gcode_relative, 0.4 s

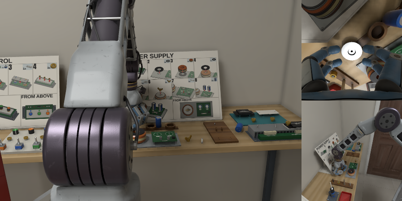R 839 311 25, 0 0 -100, -10 -100 0, 50, tips 19 -33 132, 18 33 132, -18 33 132, -18 -33 132. Base. Camera -15 -300 476, 81 49 -32, 51 -86 -2

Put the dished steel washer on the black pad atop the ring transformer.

G91 G1 X0.3 Y0.3 Z-12.4
